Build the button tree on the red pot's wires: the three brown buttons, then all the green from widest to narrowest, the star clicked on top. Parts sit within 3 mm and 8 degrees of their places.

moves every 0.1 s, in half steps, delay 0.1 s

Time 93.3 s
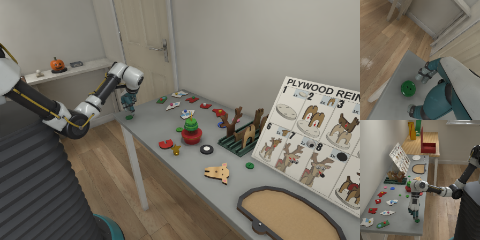C530 R423617487500600500441501581049t514515624i524579626m507578625r490540566l479539559e391587412

R493504502500498500500
hold
hold
hold
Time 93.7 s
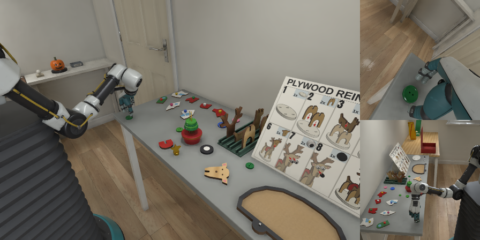C530 R421619488500600500439500579049t514515624i524579626m507578625r490540566l479539559e389587413

R497506500501500501500
R499516499
R499524499501500501500
R499520499
R497516500
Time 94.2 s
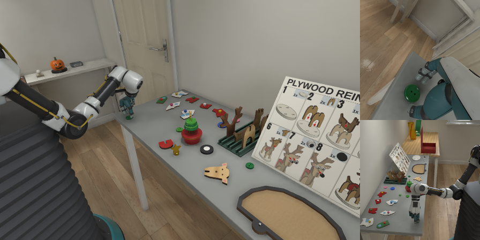C530 R421621489500600501439499579049t514515624i524579626m507578625r490540566l479539559e390588412

R499512499
R497508500
hold
hold
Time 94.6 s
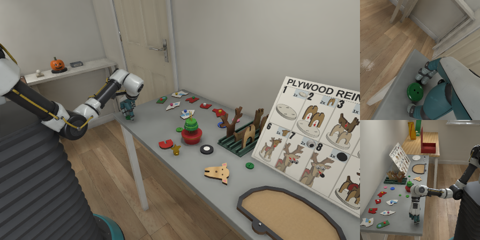C530 R421624489500600501439499579049t515515624i524579626m507578625r490540566l479539559e390588411

Rt500506500i500494499m500495500
Rt500510500
Rt500505500i500495500m500495500
Rt500505500i500496500m500495500
